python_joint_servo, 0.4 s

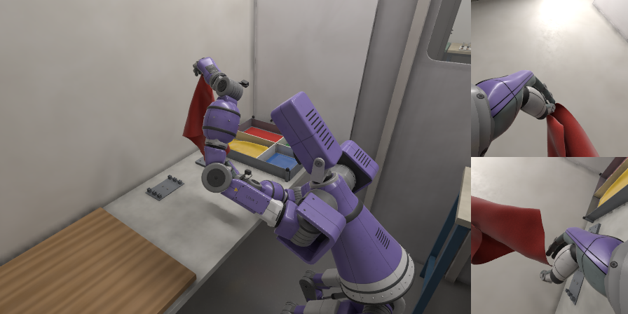R joints 67 8 -49 110 -50 -65 156, 616 24 1038, 81 55 22, 56 -83 0, 36, tips 15 22 124, 21 73 125, 4 74 125, -12 76 122. L joints 144 20 -46 80 41 -63 44, 621 20 1450, 79 -40 -47, -49 6 -87, 0, tips 17 -44 122, 21 -57 125, 4 -55 124, -12 -53 122. Torso joints 328. Base. Camera -150 844 1760, 52 -68 -52, -80 -60 -2
right.servo_j([1.164, 0.133, -0.850, 1.915, -0.880, -1.128, 2.723])
right.gripper.move(0.036)
right.move_thumb(0.015, 0.022, 0.124)
right.move_index(0.021, 0.073, 0.125)
right.move_middle(0.004, 0.074, 0.125)
right.move_ring(-0.012, 0.076, 0.122)
left.servo_j([2.513, 0.344, -0.803, 1.390, 0.714, -1.100, 0.771])
left.gripper.move(0.000)
left.move_thumb(0.017, -0.044, 0.122)
left.move_index(0.021, -0.057, 0.125)
left.move_middle(0.004, -0.055, 0.124)
left.move_ring(-0.012, -0.053, 0.122)
torso.move(0.328)
base.move(0.000, 0.000, 0.000)

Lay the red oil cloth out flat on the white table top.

right.servo_j([1.170, 0.126, -0.849, 1.908, -0.876, -1.127, 2.718])
right.gripper.move(0.040)
right.move_thumb(0.015, 0.020, 0.124)
right.move_index(0.021, 0.074, 0.126)
left.move_thumb(0.018, -0.055, 0.117)
left.move_index(0.020, -0.047, 0.122)
left.move_middle(0.004, -0.053, 0.122)
